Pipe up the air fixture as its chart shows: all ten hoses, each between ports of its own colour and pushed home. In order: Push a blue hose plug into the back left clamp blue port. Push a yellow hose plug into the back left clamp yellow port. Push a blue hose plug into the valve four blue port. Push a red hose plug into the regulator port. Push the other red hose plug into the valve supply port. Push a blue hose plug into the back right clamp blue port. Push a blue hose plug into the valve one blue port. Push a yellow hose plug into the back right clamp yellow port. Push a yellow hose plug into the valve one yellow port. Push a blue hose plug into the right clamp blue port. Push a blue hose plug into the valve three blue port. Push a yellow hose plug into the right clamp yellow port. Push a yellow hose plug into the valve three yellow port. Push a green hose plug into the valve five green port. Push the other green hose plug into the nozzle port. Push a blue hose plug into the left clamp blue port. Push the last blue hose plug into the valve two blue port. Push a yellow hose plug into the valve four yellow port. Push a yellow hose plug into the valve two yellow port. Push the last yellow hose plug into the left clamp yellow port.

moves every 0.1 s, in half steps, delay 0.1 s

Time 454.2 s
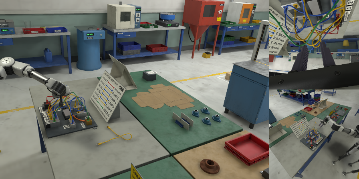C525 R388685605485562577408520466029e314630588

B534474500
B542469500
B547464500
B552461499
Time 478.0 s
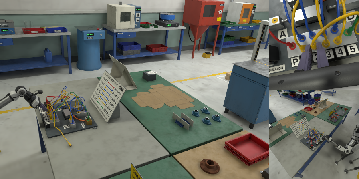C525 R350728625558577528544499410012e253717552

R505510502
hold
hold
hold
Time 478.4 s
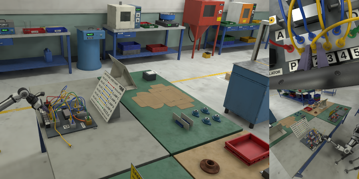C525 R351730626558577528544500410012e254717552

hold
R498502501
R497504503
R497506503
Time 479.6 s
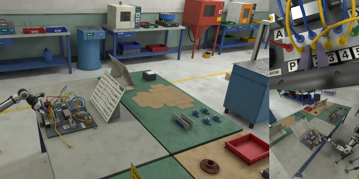C525 R351733626558576528544499410012e254718551

hold
hold
hold
R498506501
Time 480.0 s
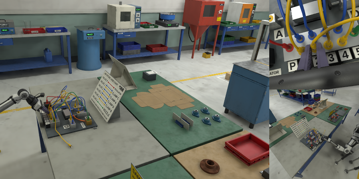C525 R351733626558576528544499410012e254718551

R498510501
R498512501
R498514501
R500516500
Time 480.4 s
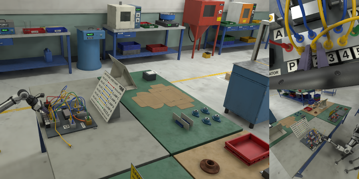C525 R351734626559576528544499410012e254719551

R500520500
R500522500
R500524500
hold
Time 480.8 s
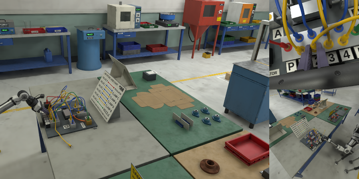C525 R351735626559575529544500410012e254720550

R501520502
hold
hold
R501512502
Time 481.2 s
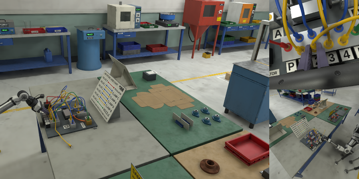C525 R351735626559575529544500410012e254720550

R501504502
R500500500
R500496500
R500494500
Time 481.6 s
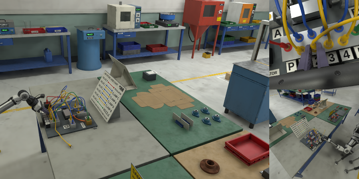C525 R351735626558577528544499410012e254719551

hold
hold
R498496501
R498496501502500499514
R498496501502500499508
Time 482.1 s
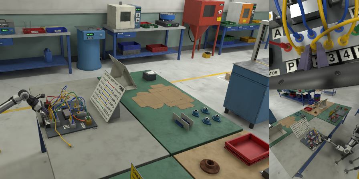C525 R351735626557577528544500410012e255719551

hold
hold
R499500498
R493490494
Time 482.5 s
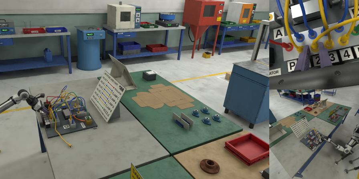C525 R350734626558577528544500410020e254719551

R483476490
R472460485e475488497
R467448483e472484501
R466442486e473482503
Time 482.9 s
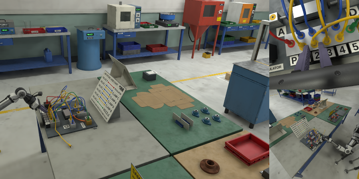C525 R345725623558577529544500410020e250717550

R469442487e478482505
R476452490e483482505
R486466493e489486505
R494482496
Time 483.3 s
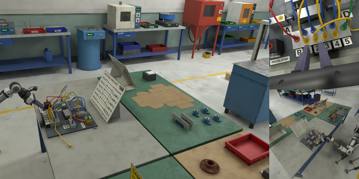C525 R340716621558577528544500410020e247714551

hold
hold
hold
R504494488494496496500
R507488475486490493500
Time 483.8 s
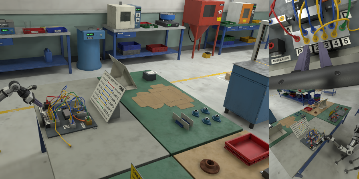C525 R341716620558577528545498411020e247714551

R510480461476486490500
R513474453472482490500
R515472448469482489500
R517474447468482490504e509502505
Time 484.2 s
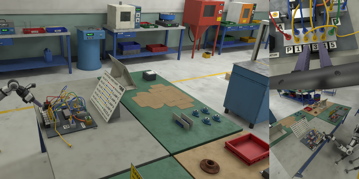C525 R343711611561576521554479418020e249715551

R516478450466480490500
R516482450466480492500
R516488450467482494497
R519492451467482494500
